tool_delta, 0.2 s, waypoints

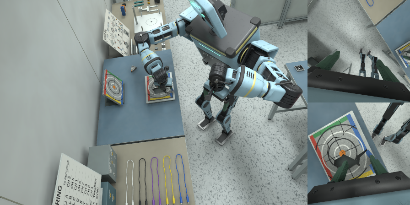R -106 1234 1009, 6 94 33, 99 0 -17, 65. L 159 986 685, 0 100 0, -65 0 76, 110. Base. Camera 2158, -12 80 58, 99 15 0

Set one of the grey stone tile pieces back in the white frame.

R524448507487500539500 L501500500500501500500
